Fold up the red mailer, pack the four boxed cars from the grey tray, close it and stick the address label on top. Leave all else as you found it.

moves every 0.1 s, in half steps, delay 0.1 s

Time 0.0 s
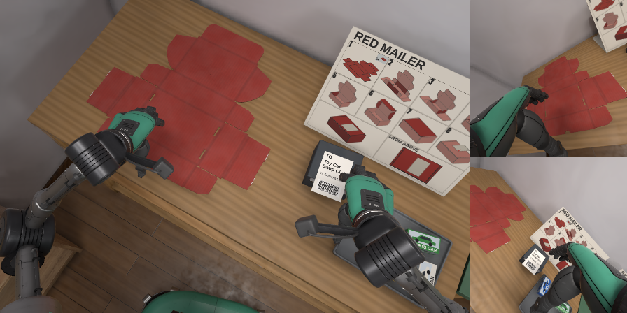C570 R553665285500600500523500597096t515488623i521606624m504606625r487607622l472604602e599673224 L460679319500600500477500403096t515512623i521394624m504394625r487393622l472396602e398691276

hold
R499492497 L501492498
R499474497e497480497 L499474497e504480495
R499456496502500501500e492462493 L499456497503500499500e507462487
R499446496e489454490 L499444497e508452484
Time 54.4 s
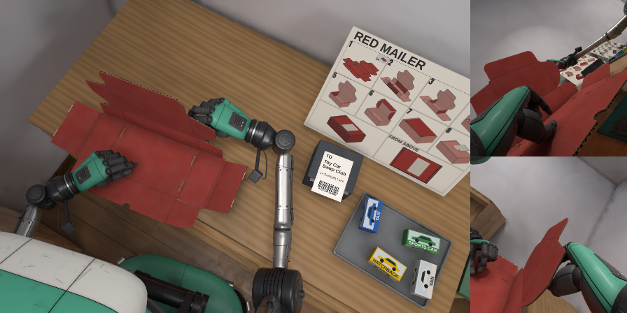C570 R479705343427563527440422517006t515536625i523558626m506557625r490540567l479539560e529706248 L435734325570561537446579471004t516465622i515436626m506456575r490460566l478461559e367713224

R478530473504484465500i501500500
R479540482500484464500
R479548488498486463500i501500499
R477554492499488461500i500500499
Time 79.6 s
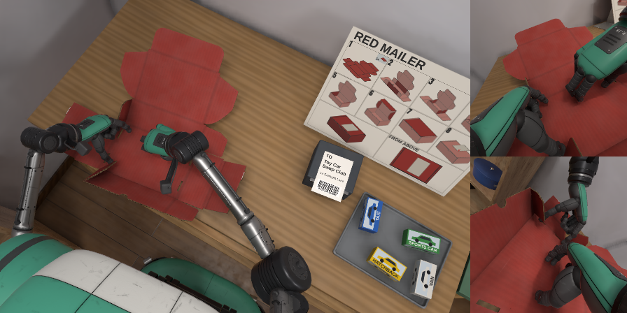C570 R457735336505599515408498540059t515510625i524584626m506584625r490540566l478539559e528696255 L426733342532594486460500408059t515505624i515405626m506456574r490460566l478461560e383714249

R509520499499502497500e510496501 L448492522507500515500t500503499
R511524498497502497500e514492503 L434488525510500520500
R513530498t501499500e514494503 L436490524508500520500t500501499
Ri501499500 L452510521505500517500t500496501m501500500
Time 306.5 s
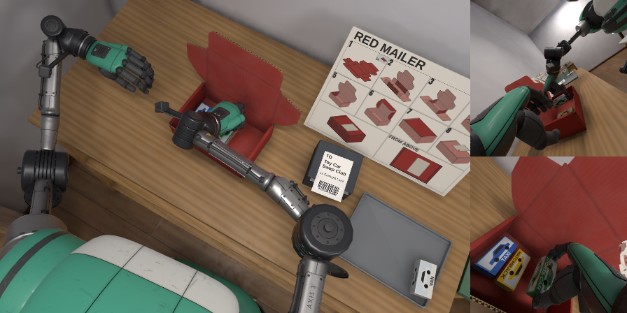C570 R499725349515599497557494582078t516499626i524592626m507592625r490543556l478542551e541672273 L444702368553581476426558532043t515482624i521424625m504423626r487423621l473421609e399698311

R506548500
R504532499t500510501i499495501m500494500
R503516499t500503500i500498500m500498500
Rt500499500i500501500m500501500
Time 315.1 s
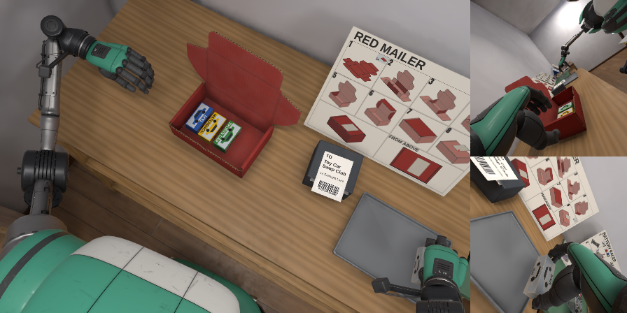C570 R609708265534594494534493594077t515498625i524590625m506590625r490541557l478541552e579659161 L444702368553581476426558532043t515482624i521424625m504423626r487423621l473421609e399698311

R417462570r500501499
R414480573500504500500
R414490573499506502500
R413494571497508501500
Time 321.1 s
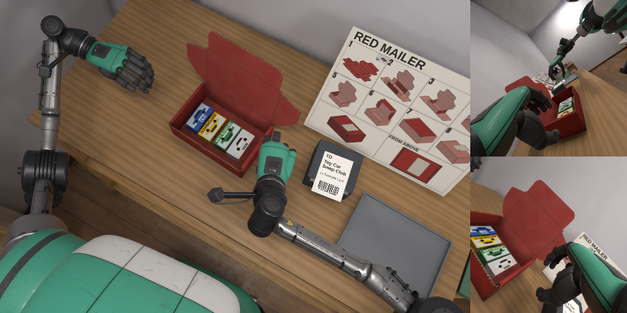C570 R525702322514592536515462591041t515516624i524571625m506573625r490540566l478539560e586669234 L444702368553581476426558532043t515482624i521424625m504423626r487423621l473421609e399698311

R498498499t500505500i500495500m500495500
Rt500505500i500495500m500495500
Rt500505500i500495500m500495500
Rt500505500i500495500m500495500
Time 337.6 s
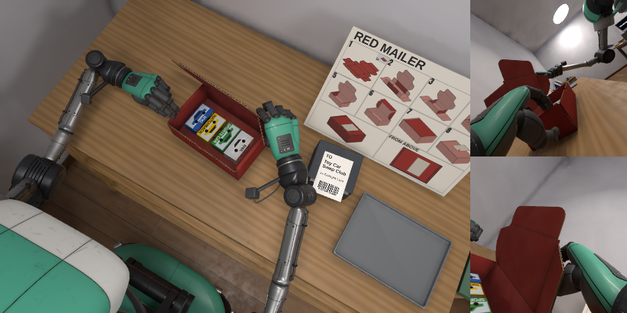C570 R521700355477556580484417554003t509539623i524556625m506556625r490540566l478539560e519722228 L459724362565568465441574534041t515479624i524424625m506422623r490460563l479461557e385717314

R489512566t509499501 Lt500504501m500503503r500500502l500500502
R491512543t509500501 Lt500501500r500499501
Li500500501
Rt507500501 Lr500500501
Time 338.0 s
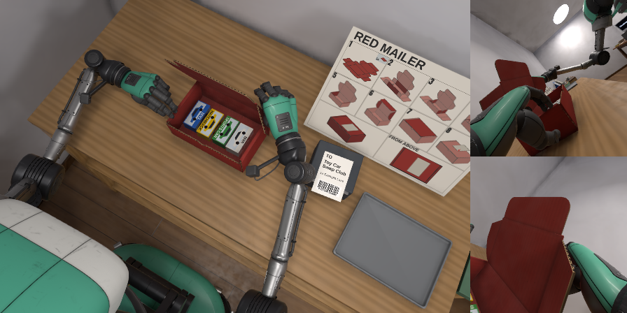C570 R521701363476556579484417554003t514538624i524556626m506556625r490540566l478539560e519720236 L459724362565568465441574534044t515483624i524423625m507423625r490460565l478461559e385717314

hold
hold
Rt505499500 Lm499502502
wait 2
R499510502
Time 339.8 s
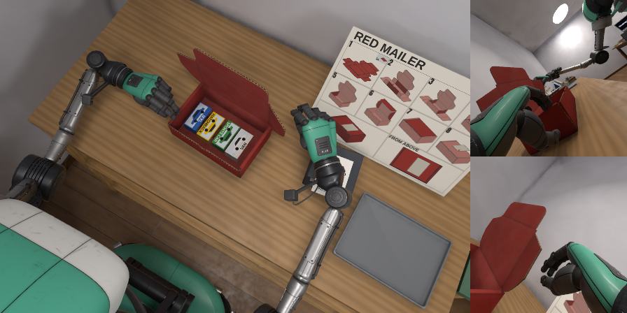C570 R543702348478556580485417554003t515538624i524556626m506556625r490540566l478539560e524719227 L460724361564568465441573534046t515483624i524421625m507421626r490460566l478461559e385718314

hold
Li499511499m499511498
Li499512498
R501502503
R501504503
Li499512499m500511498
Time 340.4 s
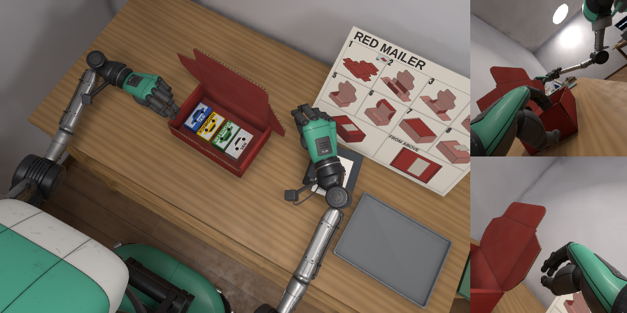C570 R543702348478556580485417554003t515538624i524556626m506556625r490540566l478539560e524719227 L460724361564568465441573534045t515483624i524423625m506423625r490460566l478461559e386718314

R501504504
hold
hold
hold
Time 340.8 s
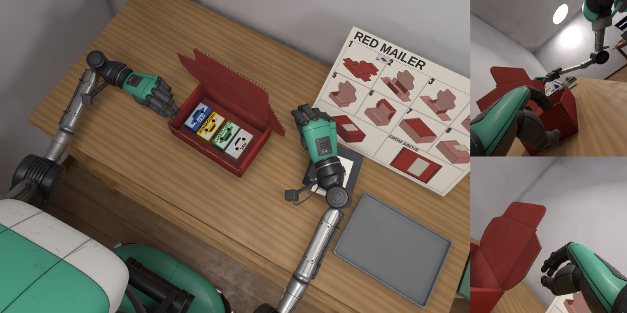C570 R543702348478556580485417554003t515538624i524556626m506556625r490540566l478539560e524719227 L460724361564568465441573534044t515483624i524423625m507423625r490460566l478461559e386718314

R498500489500508500500 Li498512498
R492498474500518500500 Li498513498
R488498457500528500500
R484498450499532502500 Lm499511498
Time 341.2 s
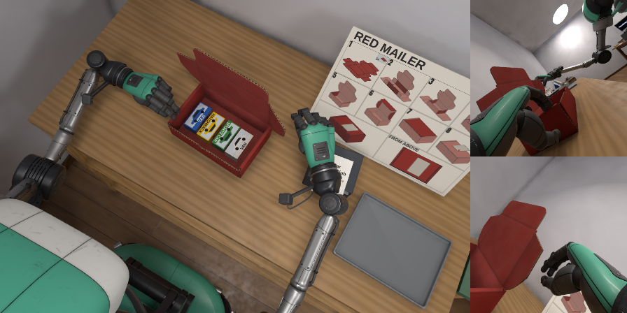C570 R542701343487556582491417555003t515538624i524556626m506556625r490540566l478539560e523722219 L460724361564568465441573534044t515483624i523423625m507423625r490460566l478461559e386718314

R479498457499536502500
R476498472500536500500
R472498490501536498500
R471502498500536500500
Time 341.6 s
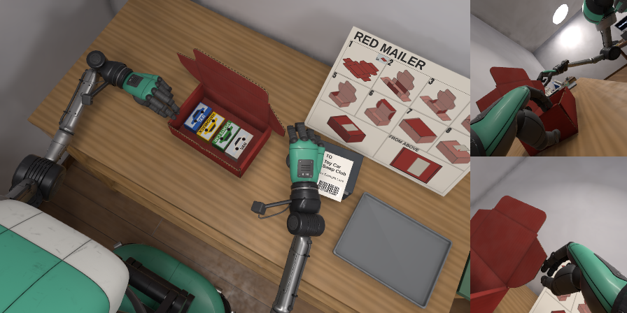C570 R538701336507556583505417555003t515538624i524556626m506556625r490540566l478539560e512728210 L460724361564568465441573534044t515483624i523423625m506424625r490460566l478461559e386718314

R466510494500528500500e394536517
R458516487498516499500e427520491
R452518487498508499500e457510478 Li500513498
R449516494e469506478
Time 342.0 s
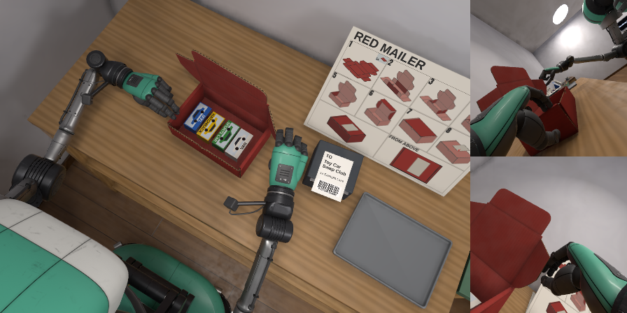C570 R531702333518556581512417554003t515538624i524556626m506556625r490540566l478539560e496734210 L460724361564568465441573534043t515482624i523424625m506424625r490460566l478461559e386718314

R447512505e477504487
R449508512i500499499e480502497
R459504519e488502509
R468498523e497500514
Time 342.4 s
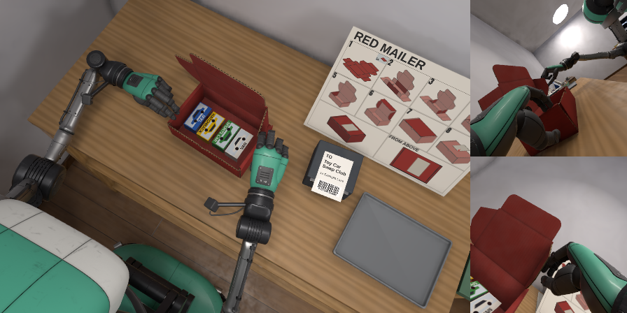C570 R520704335519556581513417554003t515538624i523555625m506556625r490540566l478539560e491734209 L460724361564568465441573534043t515482624i524424625m506424625r490460566l478461559e386718314

R482498519i501500500e502500511
Ri501501501e502500505 Li498513499
Li498512499
hold
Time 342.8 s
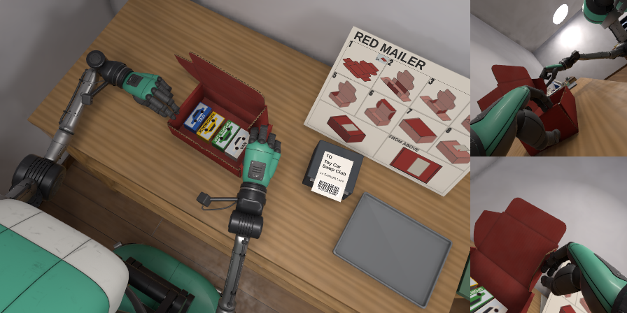C570 R519703336519556581513417554003t515538624i524555625m506556625r490540566l478539560e492734211 L460724361564568465441573534043t515482624i524424626m506424625r490460566l478461559e386718314

Ri500501500
R495500513500496500500 Lm500509499
R487496531500488500500i500502501e543492516
R488492551498484499500e568486531
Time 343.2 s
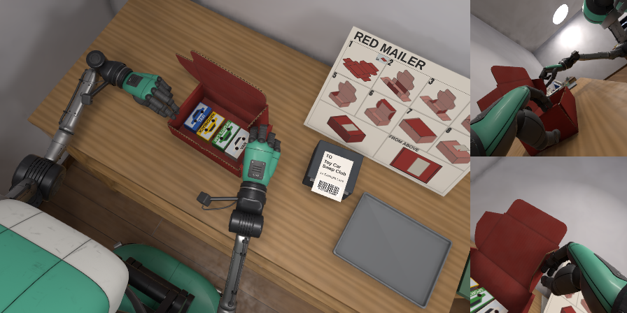C570 R517703340515556582510417555003t515538624i523555625m506556625r490540566l478539560e495734212 L460724361565568465441573534043t515482624i523424626m506424626r490460566l478461559e385717314

R497484561498484499500i501502501e573480545
R504484565500484500500e568476552 Lm500509498
R507486564500484500500e565470549 Li499512498
R510492561500486500500i501503501e561468543
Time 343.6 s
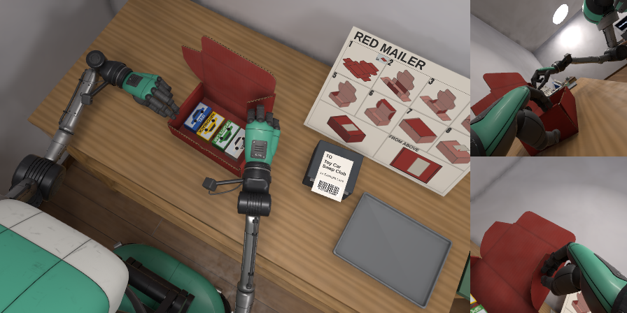C570 R517700351507556583504417556003t515538624i524554625m506556625r490540566l478539560e509729222 L460724361565568465441573534043t515482624i523424626m506424625r490460566l478461559e385717314

R514494556500488500500
R513498541500492500500i500503501
R509500522
Ri500504500 Li500512497m500507498
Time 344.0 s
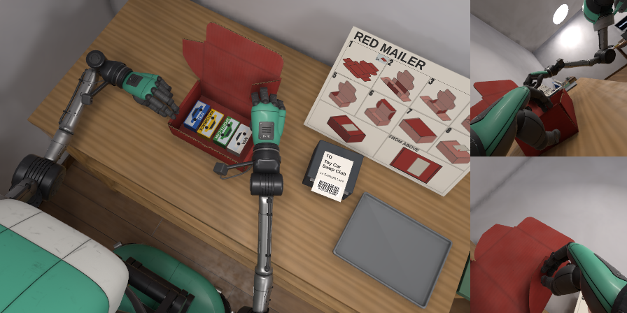C570 R519699359502556583501417556003t515538624i524555626m506556625r490540566l478539560e517724228 L460724361565568465441573534043t515482624i523424626m506425625r490460566l478461559e385717314

Lm500507499
Li499511498
Ri501503501 Li499511498
Lm500507499
Lm500506499
Ri501502501
Li499511499m499506500
hold
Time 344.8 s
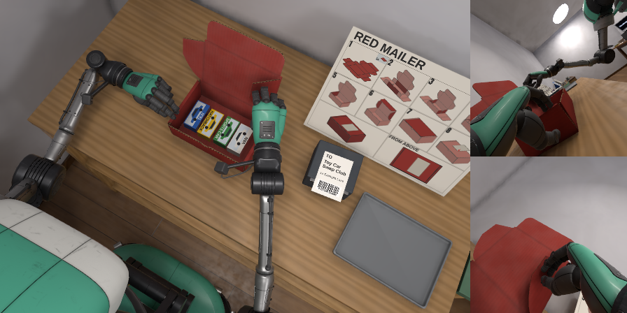C570 R519699359502556583501417556004t515538624i524557625m506556625r490540566l478539560e517724227 L460724361564568465441573534043t515482624i524424625m506424625r490460566l478461559e385717314

Ri500501501
hold
L500520500i498512498
R501502504 L500524500
R502502507 L500530500
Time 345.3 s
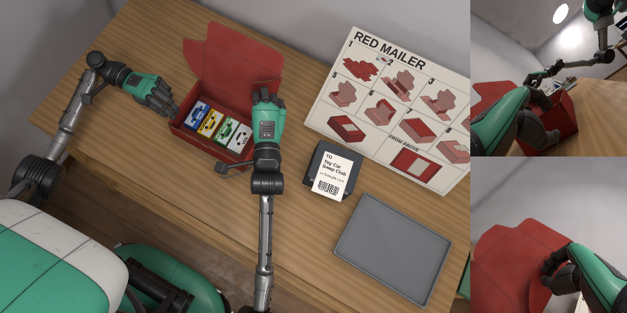C570 R519699359502556583501417556003t515538624i524556626m506556625r490540566l478539560e517724228 L460724361565568465441573534044t515482624i523423625m506423625r490460566l478461559e385717314

R505500521499496502500 Lm500507500
R509500533499494502500 Li499514498
R510502538 L503528499
R505506534 L503528499m500509499
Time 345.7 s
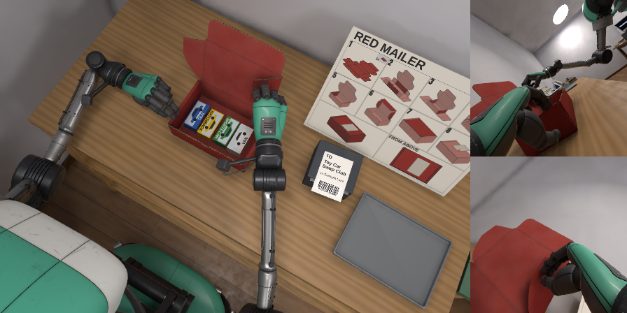C570 R520698362499556583500417556003t515538624i524556626m506555624r490540566l478539560e521721231 L459724361565567465442574534046t515482624i523421625m506422626r490460566l478461559e385717314

R501506522i500500499 Li499516498m500510499
Ri500499499m501504502
Rm501504503 Lm500510499
Rm501505503 Li499517498
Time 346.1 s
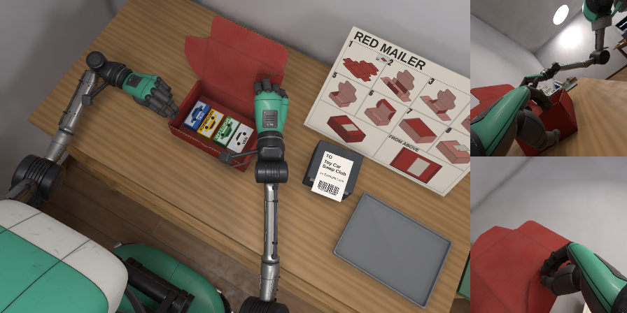C570 R520699365500556583500417556002t515538624i524556625m506553623r490540566l478539560e521720233 L459724361565567465442574534045t515482624i524421625m506422625r490460566l478461559e386717314

Lm500511499
Rm500505503
Rm500506503 Li499518497
Lm500511499
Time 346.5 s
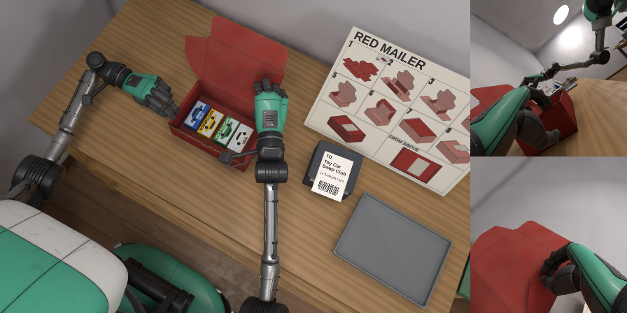C570 R520699365500556583500417556003t515538624i524556625m506554625r490540566l478539560e521720233 L460724361565567465442574534045t515482624i524422626m506422625r490460566l478461559e386717314

R502502507
Rm500506503 Li498519496m500512498
hold
hold
Rm501505502
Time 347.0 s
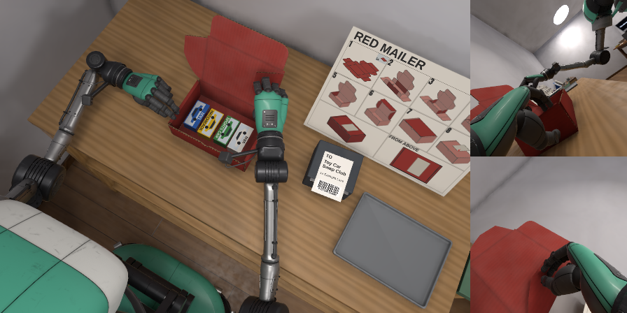C570 R520699365499556583500417556003t515538624i524556625m506556626r490540566l478539560e521720233 L460724361565567465442574534044t515482624i524423625m507423625r490460566l478461559e386717314

R498502493500498500500 Lm499511499
R494500470500492500500
R495498447500492500500 Li499519497
R506500436m500502500
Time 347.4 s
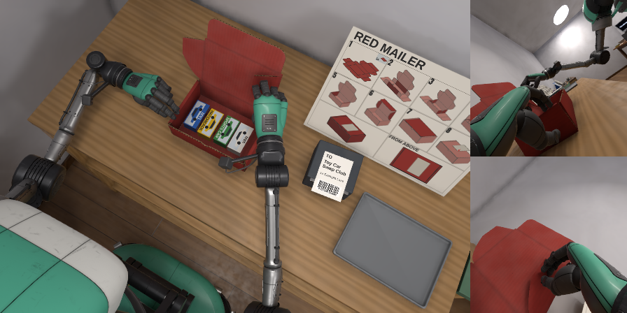C570 R519698357496555583498417555005t515538624i524556625m507560627r490540566l478539560e524720227 L460724361565567465442574534044t515482624i524423625m506423625r490460566l478461559e386717314

R522502433
R539508439498498499500m500498499
R537510445494492498500t500494500i500505500m500502499 L501522498
R517514453488480498500t500489500i500511500m499508499 L501506498i498519496m500512498
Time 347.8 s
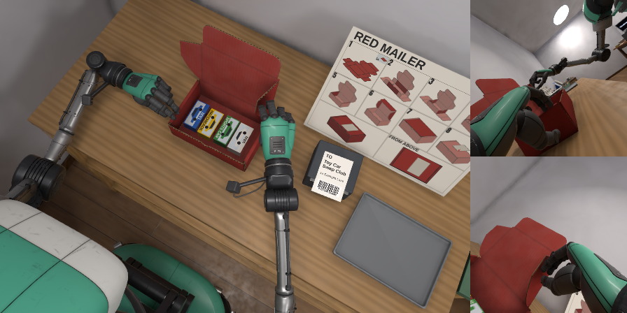C570 R525699346495557582496417556006t515537624i524557625m507559626r490540566l478539560e532715213 L460724361565567465442574534043t515482624i524424626m506424625r490460566l478461559e386718314

R497514461486472497500t500484500i500516500m499514499 L499492497i498519496
R499512468484476496500t500484500i500515500m500514499e588364468 L496482499
R508514471484484498500e547414476 L494474500i498511497m500504499
R502512471485482499500e511472483 L493466502499496502500t500496500i500500501m500500501
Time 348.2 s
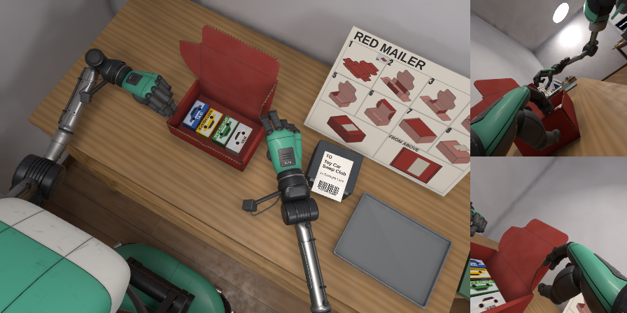C570 R525702339485565575486424563041t515519625i524575625m506575625r490540566l478539560e548693205 L459720361563569465439572534030t515482624i522440622m506434624r490460566l478461559e385718314

R492514468486474497500e493510489 L489460507499482497500t500495500i501491503m500496502
R488514468487468495500 L483460511498470493500t500495500i502489503m500496501
R489522473485466495500 L478462513498464493500t500494500i501493501
R491522478486468493500 L479460516497462490500t500494500m500498500
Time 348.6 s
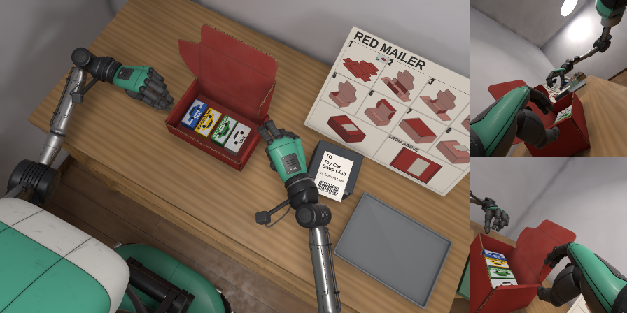C570 R522706332472573562468432566044t515517624i524576625m507576625r490540566l478539560e546696204 L456711364571567478436575520031t515476624i524429625m506430625r490460566l478461559e380721310

R490526480484468492500 L482464519497462490500t500495500
R490528481484468492500 L486468527499462491500t500495500
R490530481486466493500 L487472542498462493500t500496500
R490536481487470493500 L491478556499462491500t500496500
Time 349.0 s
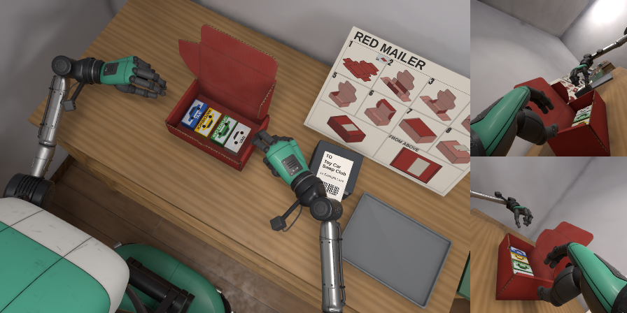C570 R521711328464580549452440564044t515517624i524576625m507576625r490540566l478539560e546697208 L454705370578563495438578504026t515470624i524429625m506429625r490460566l478461559e378724303

R491550484489478494500 L495482566501462492500t500497500
R495560490493488495500 L498486570503462492500t500497500
R498554495 L498486570502462494500t500497500
R498540499 L499486563500462494500t500497500
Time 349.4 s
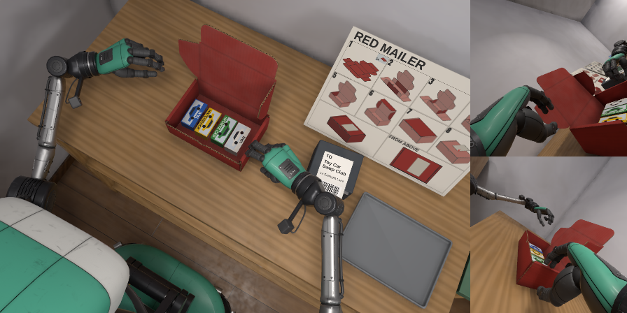C570 R519722325462583541444444561044t515517624i524576625m507576625r490540566l478539560e544700210 L453701386579558518443581487022t515466624i524429625m506429625r490460566l478461559e380725303

R497526501 L500488553502468494500t500497500
R498528499 L501492539501478496500t500497500
L502498524501488498500t500497499i500502500m500503500
Ri499495501 L500502511t499501500i500500501m500501500
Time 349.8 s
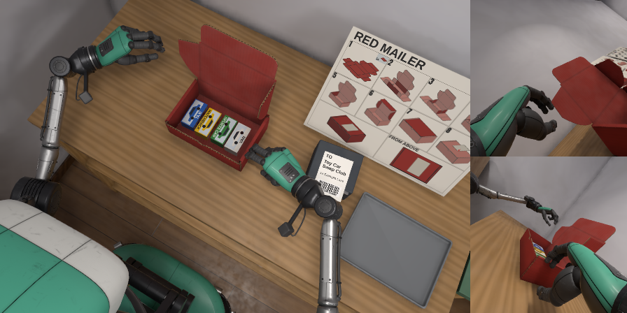C570 R520723325461582543445442560046t515517624i524581625m507576625r490540566l478539560e543702210 L453699392578556529447583480018t516463624i524429625m506430625r490460566l478461559e382725303

R494522504 Lt499499500i500504500m500505500
Ri499491500 Li500505500m500505500
Ri499488500 Li500507499m500505500
Ri499486500 L501502503i500506500m500505500
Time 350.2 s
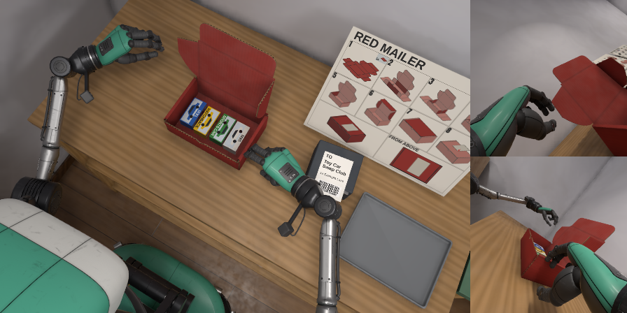C570 R519724325461581543445442560048t515517624i524584626m507576625r490540566l478539560e543702210 L453699393577556530448583480012t515462624i524435625m506435625r490460566l478461559e382725303

Ri499485499 Li500505500m500505500
Ri499484499 Li500504500m500505500
Ri499483498 Li500505500m500505500
Ri499482498 Lt501497499i500502499m500502499
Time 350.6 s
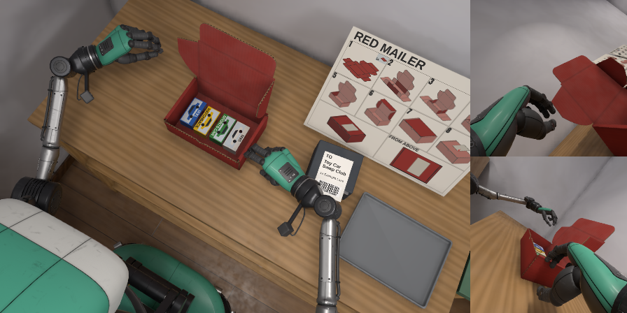C570 R519724325461581543445442560048t515517624i524583626m507576625r490540566l478539560e543702210 L453699393577556530448583480006t515462624i524441625m506441625r490460566l478461559e382725303

R497516501i498481498 L502502505t500501500i500501500m500501500
R497502501i498480497e508488503 L506502513t501498499i500502499m500502499
R497492503497496497500i498480497e508486507 L511504523500502500500t501487495i498507498m500507497r500500498l501500499
R493488508500484500500i499481497 L517504536500504500500t503475489i497513495m499512494r500500497l501500497
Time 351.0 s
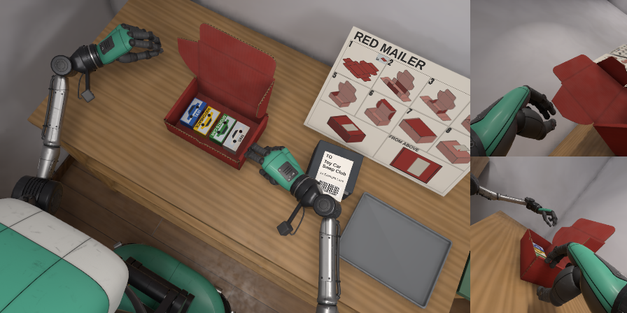C570 R519723326461582542444443560041t515517624i523570625m507576625r490540566l478539560e544701211 L454700395578556529448583480000t516458623i523444624m506445624r490460566l479461559e383724305

R487484512503474503500i500497499 L519504543500504500500t503476488i498512495m499511494r500500497
R484480515505470504500i501510502 L520504545500504500500t503482491m499508496r500500497l501500497
R485484514505472504500i501513502 L519504541500504500500t499510504i501498502m501496503r500500503l500500503
R491498507503482503500 L523504538499504502500t500502501i499500500m501499501r500500502l500500503
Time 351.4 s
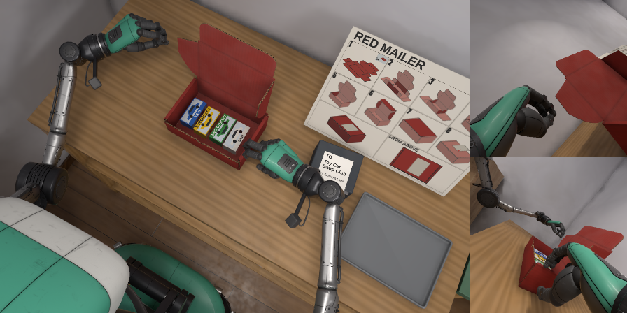C570 R515719328450579535435439545043t515517624i523573625m507576625r490540566l478539560e542702221 L459701405579556526447583482000t516455622i524445625m506447624r490460564l479461558e388719313

R497514501501494503500i501504500 L528502527499500502500t499509503i500498501m501496502r500500503
R503526499 L536500506500496500500m500498501l500500501
R503528499i500501500 L540498484500492500500
R502526501 L535500479500490500500
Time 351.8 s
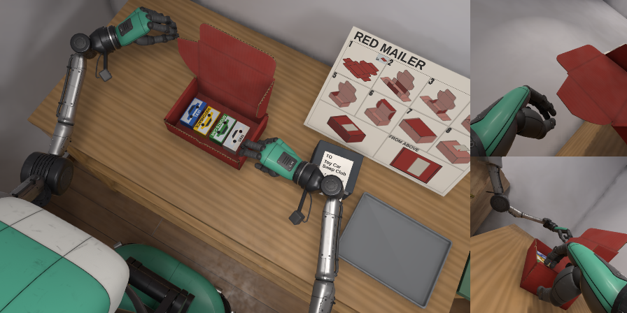C570 R515723328449578535435438544045t515517624i524577625m507577625r490540566l478539560e541704222 L465701406578556527447583481002t515461624i524444625m506444625r490460566l479461559e392717314

R502528501 L526500482500492500500
Rm499497501
Ri500495500
R497522501i499493501m499494501
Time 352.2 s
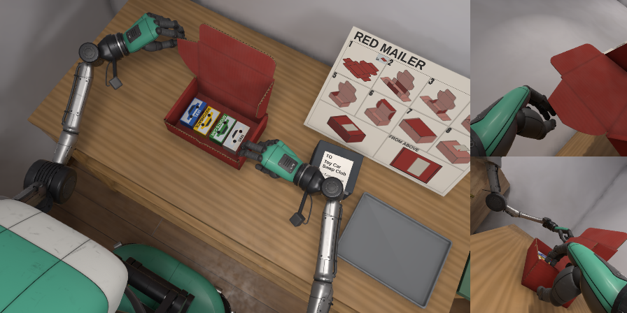C570 R516724328448577536436436543049t515517624i524581625m506581625r490540566l478539560e540704223 L468701403577556530448583479002t515462624i524444625m506444625r490460566l479461559e392719312

Ri499492500m499493500
Ri499491500m499492500 L501502503
Rm500491500
Ri499490500m500491500
Ri499490499m500490499 L504504506
Ri499489499
R499524502m500490499
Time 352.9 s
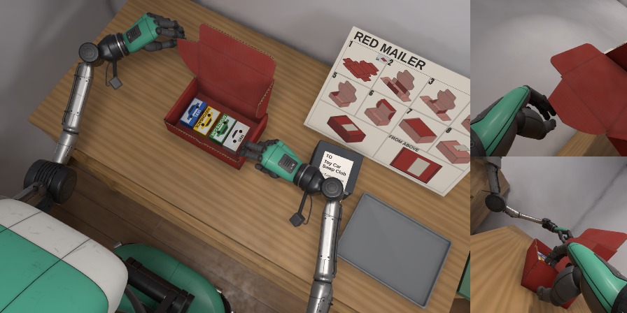C570 R516723328448577537436436543047t515517624i524579626m506579626r490540566l478539560e540705223 L468701404577556530448583479002t515462624i524444625m506444625r490460566l479461559e393719312

hold
Ri499489499m499491499
Rm499491499
Ri499488499m499490499 L496500492500496500500
L487498476500490500500
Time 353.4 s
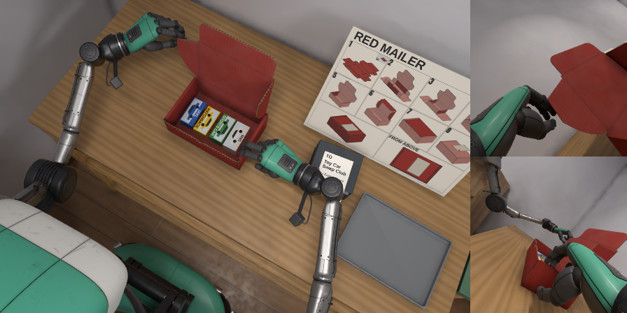C570 R515723328448577537436436543046t515517624i524578626m506577626r490540566l478539560e540705223 L468701403577556531448583479002t515462624i524444625m506444625r490460566l479461559e392719311

Ri499488498m500490498 L478498460500480500500e461538450
Ri499488498 L478496450500474500500e445540440
Ri499488498 L483498441500474500500
L490500433500478500500
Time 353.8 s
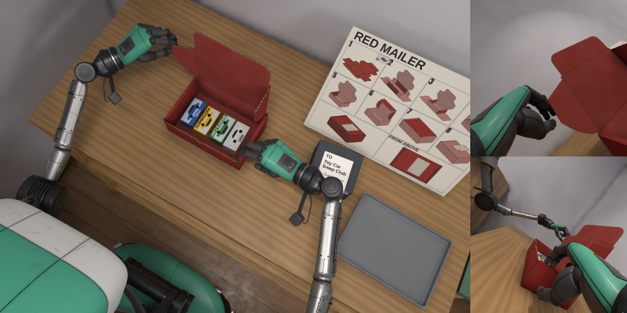C570 R515723328448577537436436543044t515517624i524576625m506575625r490540566l478539560e540705223 L462700392570556544453583470002t515462624i524444625m506444625r490460566l479461559e384727300

R502528501i499488499 L498504434500482500500i500501500e472528435
R502530501 L508508437500488500500e470518447
R502532501m499493499 L517510447500494500500e474510461
R500536500 L527510454e492508468
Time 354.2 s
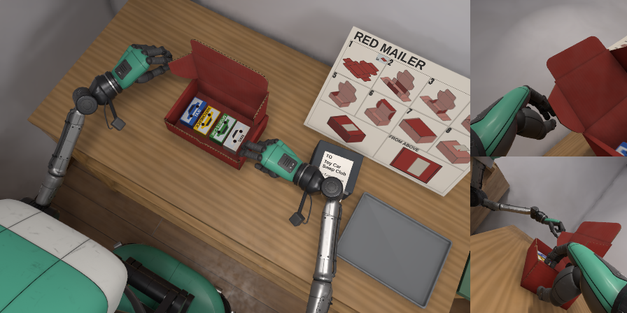C570 R515723328447577537436436543045t515517624i524577625m506576625r490540566l478539560e540705223 L463701380567555550456583466002t515462624i524445625m506444625r490460566l479461559e379731288

L538506465e502506484
R502536501 L545502474499502502500i500499501e504502501
L550496490501506503500
Ri499486498 L550492507499510502500
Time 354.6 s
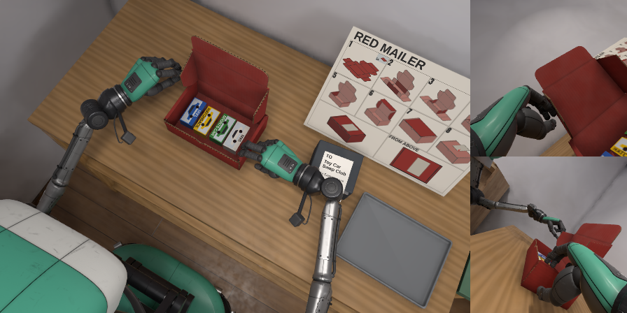C570 R515724328447576537437435543046t515517624i524578625m506577625r490540566l478539560e540705223 L472700375567556548454583468002t515462624i523446626m506444625r490460566l479461559e379731288

Ri499485498 L550492520500512500500i500498500
Rm500491499 L550496526500514500500
L546500527500514500500i501496501
Ri499484498 L543500528500512500500
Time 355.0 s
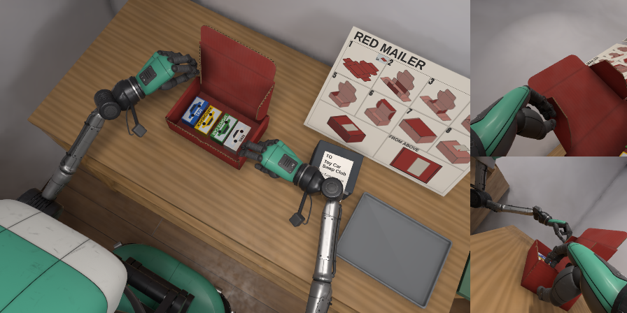C570 R516724328447576537437435543045t515517624i524578625m506577625r490540566l478539560e540705223 L480699379571556543452583472001t515462624i523446625m506444625r490460566l479461559e382728298

L537502526
Ri498484498m499491500 L534504525i501496501
L531506522i501496501
Ri498483498 L529506521
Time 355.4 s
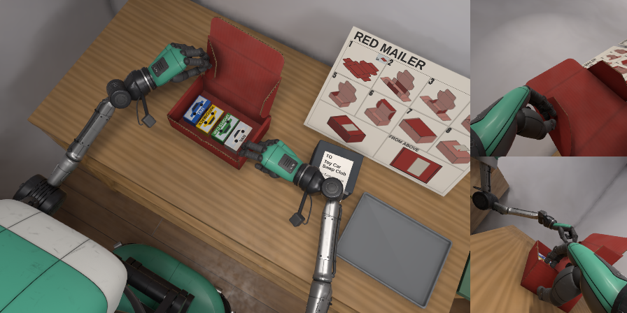C570 R516723328447576537437435543045t515517624i524578625m506576625r490540566l478539560e540705223 L486699383572556541451583473002t515462624i523445625m506444625r490460566l479461559e386725304

L522506516i501496501
Ri499483497
Ri499483497
Ri499482497m500492500
